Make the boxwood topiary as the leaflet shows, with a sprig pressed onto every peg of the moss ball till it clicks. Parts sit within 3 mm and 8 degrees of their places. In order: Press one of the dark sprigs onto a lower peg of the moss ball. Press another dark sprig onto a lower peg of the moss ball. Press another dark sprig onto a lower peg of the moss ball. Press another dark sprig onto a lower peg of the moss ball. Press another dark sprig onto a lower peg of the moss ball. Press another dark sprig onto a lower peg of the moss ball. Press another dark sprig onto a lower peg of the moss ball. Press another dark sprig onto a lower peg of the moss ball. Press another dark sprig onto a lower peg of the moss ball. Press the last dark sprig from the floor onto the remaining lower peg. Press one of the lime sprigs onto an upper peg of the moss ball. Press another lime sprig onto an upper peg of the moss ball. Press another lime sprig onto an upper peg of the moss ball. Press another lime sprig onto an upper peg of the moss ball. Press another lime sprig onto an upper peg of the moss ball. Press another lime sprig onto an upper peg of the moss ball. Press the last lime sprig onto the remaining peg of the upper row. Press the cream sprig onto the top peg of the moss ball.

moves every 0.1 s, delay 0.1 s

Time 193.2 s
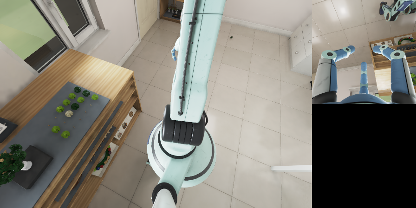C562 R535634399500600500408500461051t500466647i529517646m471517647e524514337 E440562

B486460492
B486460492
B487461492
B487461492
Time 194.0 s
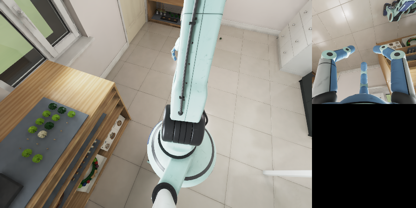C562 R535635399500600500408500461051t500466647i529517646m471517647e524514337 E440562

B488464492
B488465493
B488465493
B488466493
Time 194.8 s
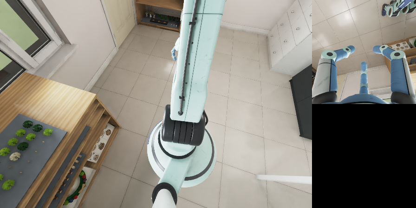C562 R535635399500600500408500461051t500466647i529517646m471517647e524514337 E440562

B491471494
B491472494
B490473494
B491474495
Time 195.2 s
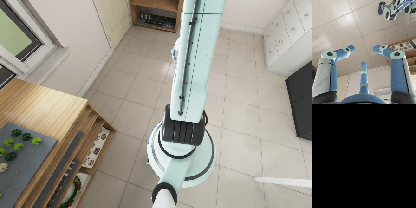C562 R535635399500600500408500461051t500466647i529517646m471517647e524514336 E440562

B491474495
B492475495
B492477495
B492478495
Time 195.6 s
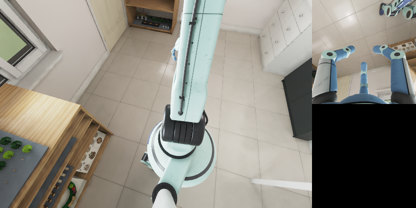C562 R535635399500600500408500461051t500466647i529517646m471517647e523514336 E440562

B493479495
B494481496
B494482496
B494483497
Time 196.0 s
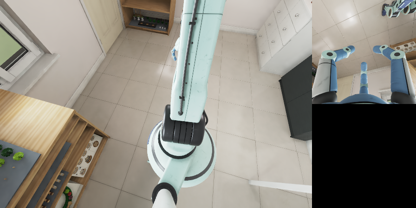C562 R535635399500600500408500461051t500466647i529517646m471517647e523514336 E440562

B494484497
B495485497
B496486497
B496488497
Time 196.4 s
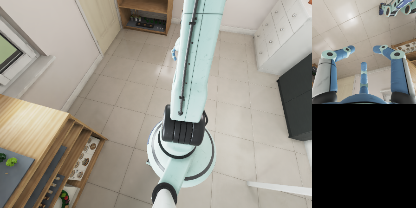C562 R535635399500600500408500461051t500466647i529517646m471517647e522514336 E440562

B496489498
B497490498
B497492498
B498493498
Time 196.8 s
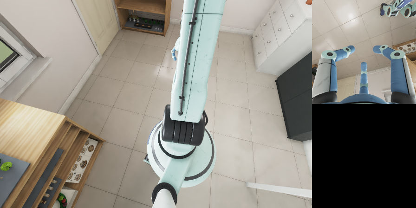C562 R535635399500600500408500461051t500466647i529517646m471517647e522514336 E440562

B498494499
B498496499
B499498500
hold
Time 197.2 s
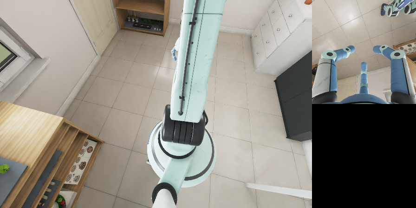C562 R535635399500600500408500461051t500466647i529517646m471517647e522514335 E440562

B500499500
B501498499
B502497499
B503496498
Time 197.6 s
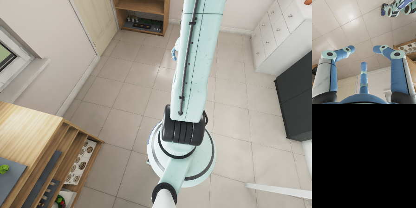C562 R535635399500600500408500461051t500466647i529517646m471517647e522514336 E440562

B504495498
B505493497
B506492496
B506490496
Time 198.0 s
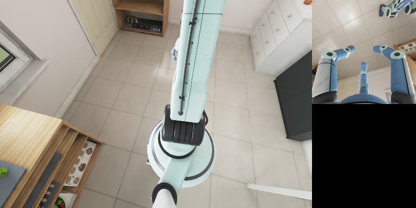C562 R535634399500600500408500461051t500466647i529517646m471517647e522514336 E440562

B508489496
B509488495
B510487494
B510485494
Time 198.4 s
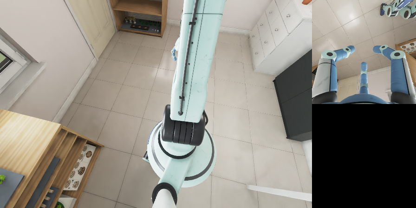C562 R535635399500600500408500461051t500466647i529517646m471517647e522514337 E440562

B511483493
B512482492
B513482492
B514481492
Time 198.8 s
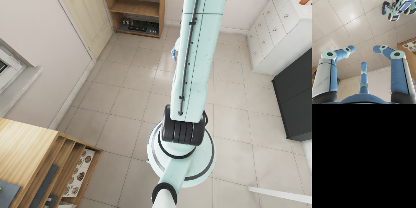C562 R535635399500600500408500461051t500466647i529517646m471517647e522514337 E440562

B515479491
B516478491
B517476491
B518475490
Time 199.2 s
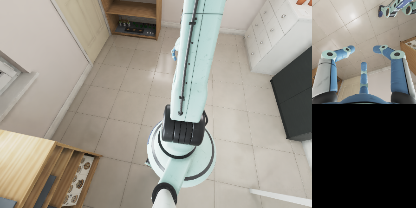C562 R535635399500600500408500461051t500466647i529517646m471517647e522514337 E440562

B518474489
B519474488
B519472488
B520471488
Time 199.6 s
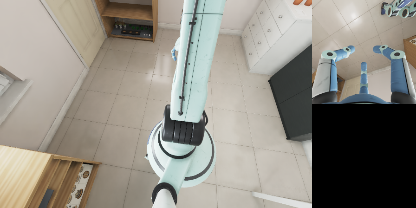C562 R535635399500600500408500461051t500466647i529517646m471517647e522514338 E440562

B521470488
B522469487
B523468486
B523468487
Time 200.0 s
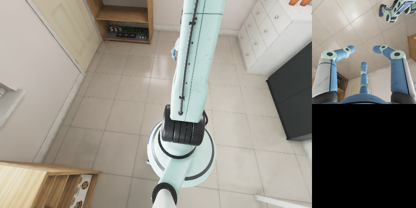C562 R535634399500600500408500461051t500466647i529517646m471517647e522514338 E440562

B523467487
B524465486
B525465485
B526464484
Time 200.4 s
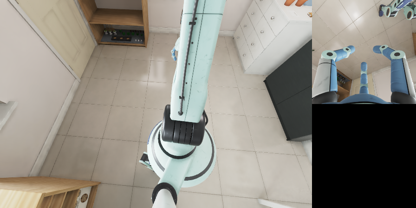C562 R535634399500600500408500461051t500466647i529517646m471517647e522514338 E440562

B526464485
B526463485
B526462484
B527461483
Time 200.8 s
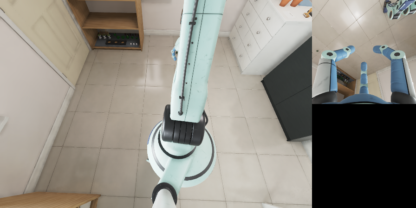C562 R535634399500600500408500461051t500466647i529517646m471517647e522514339 E440562

B527461484
B527461484
B528460484
B529459483
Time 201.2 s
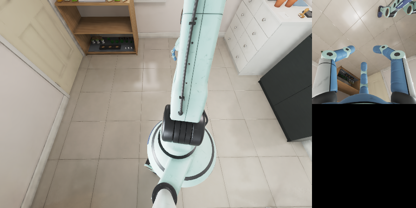C562 R535635399500600500408500461051t500466647i529517646m471517647e522514338 E440562

B529459483
B528459482
B528459483
B529459483
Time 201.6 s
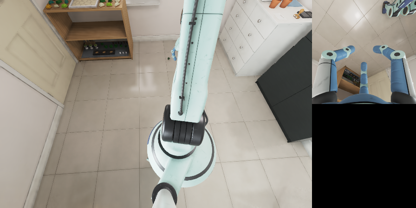C562 R535635399500600500408500461051t500466647i529517646m471517647e522514338 E440562

B529458483
B530457482
B529458482
B529458482
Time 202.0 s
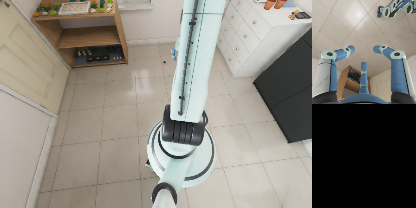C562 R535635399500600500408500461051t500466647i529517646m471517647e522514338 E440562

B530458483
B530458483
B529458483
B529458482
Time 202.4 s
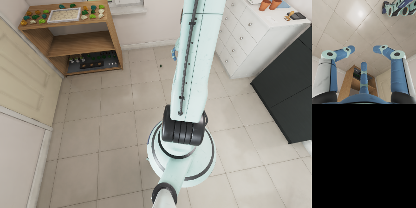C562 R535635399500600500408500461051t500466647i529517646m471517647e522514338 E440562

B529459482
B529459483
B528460483
B528459483
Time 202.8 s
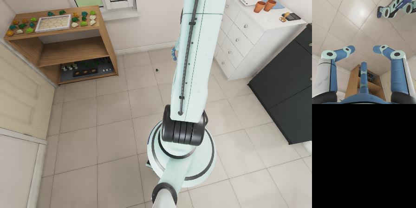C562 R535634399500600500408500461051t500466647i529517646m471517647e522514338 E440562

B528460483
B528460484
B527461484
B527462484
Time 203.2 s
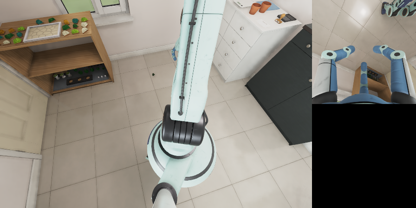C562 R535635399500600500408500461051t500466647i529517646m471517647e522514338 E440562

B527462484
B526462484
B526463485
B526464485
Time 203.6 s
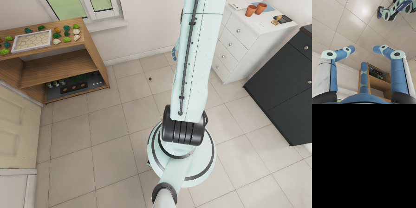C562 R535635399500600500408500461051t500466647i529517646m471517647e522514338 E440562

B525464485
B524465485
B524466486
B523467486
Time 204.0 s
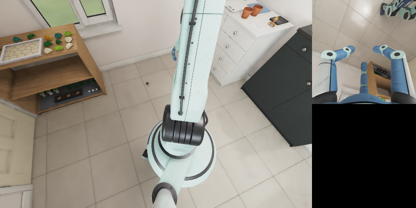C562 R535635399500600500408500461051t500466647i529517646m471517647e522514338 E440562

B522468486
B522469487
B522469487
B521471488
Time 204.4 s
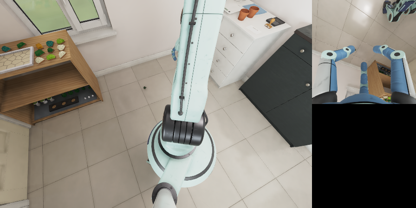C562 R535635399500600500408500461051t500466647i529517646m471517647e522514338 E440562

B520471488
B519473489
B519474489
B518475490
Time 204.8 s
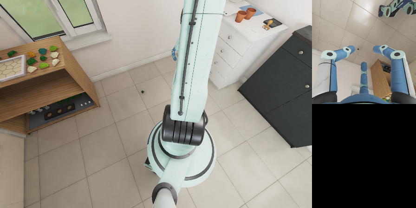C562 R535635399500600500408500461051t500466647i529517646m471517647e522514337 E440562

B517476490
B516477490
B516478490
B515479491
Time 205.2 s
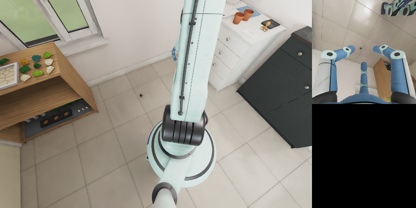C562 R535635399500600500408500461051t500466647i529517646m471517647e522514337 E440562

B513481492
B512482493
B512484493
B511484494
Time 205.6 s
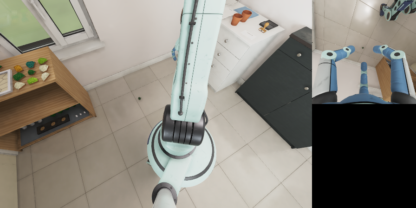C562 R535635399500600500408500461051t500466647i529517646m471517647e522514337 E440562

B510486494
B509487495
B509489495
B507490496
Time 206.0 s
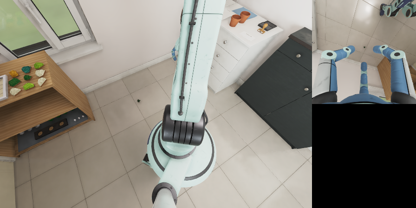C562 R535635399500600500408500461051t500466647i529517646m471517647e522514336 E440562

B506491496
B505492497
B505494497
B504495498
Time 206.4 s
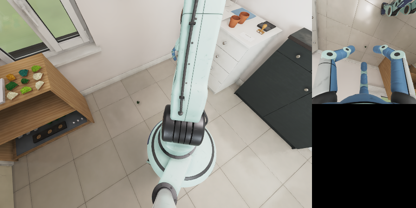C562 R535635399500600500408500461051t500466647i529517646m471517647e522514336 E440562

B502497499
B501498499
hold
hold
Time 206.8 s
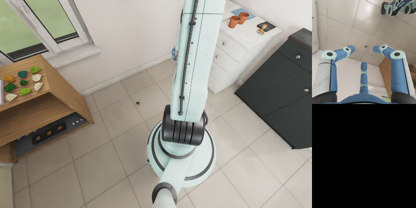C562 R535635399500600500408500461051t500466647i529517646m471517647e522514336 E440562

hold
B501500499
B505501494
B513504486
B521506476
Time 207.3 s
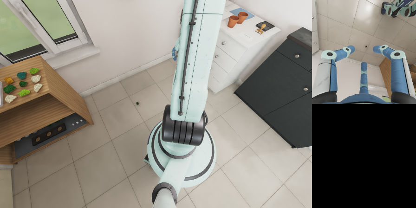C562 R535635399499600500408499461051t500466647i529517646m471517647e521514336 E440562

B529508468
B537510459
B544512451
B549512445
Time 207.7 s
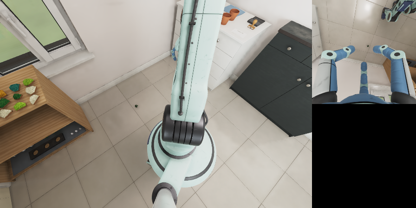C562 R535635399499600500408499461051t500466647i529517646m471517647e522514336 E440562

B554513440
B560514433
B562515430
B566516426
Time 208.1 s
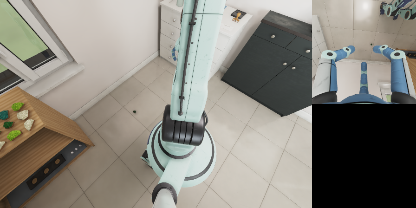C562 R535634399500600500408500461051t500466647i529517646m471517647e522514336 E440562

B568516424
B568516424
B569516423
B567515425
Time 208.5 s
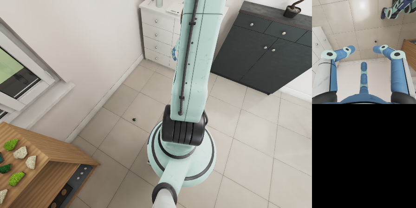C562 R535634399500600500408500461051t500466647i529517646m471517647e522514336 E440562

B565515428
B564515429
B558514435
B553513440
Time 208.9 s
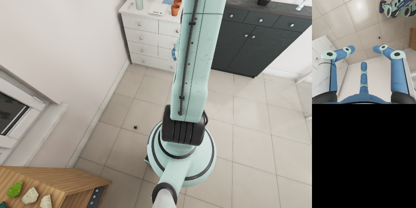C562 R535634399500600500408500461051t500466647i529517646m471517647e523514336 E440562

B547512447
B541511454
B536509460
B528508468
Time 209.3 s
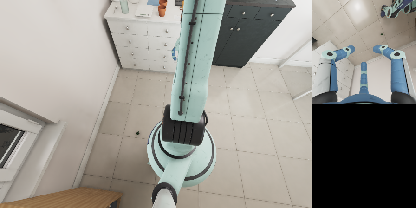C562 R535635399500600500408500461051t500466647i529517646m471517647e523514336 E440562

B520506477
B512504486
hold
hold
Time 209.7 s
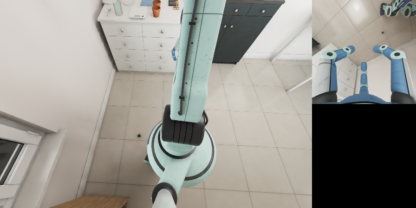C562 R535635399500600500408500461051t500466647i529517646m471517647e523514336 E440562

B500500500
R501501500
R500504500e499504500
R501509499e498509500
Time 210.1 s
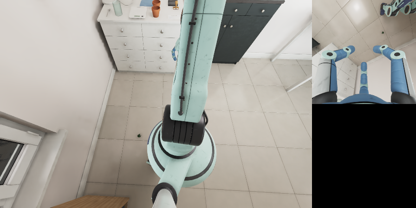C562 R536635399500600500408500461051t500466647i529517646m471517647e523514336 E440562

R503514498e497515499
R502516499500500500500e497519498
R500519500e496523498
R499521501e497525498
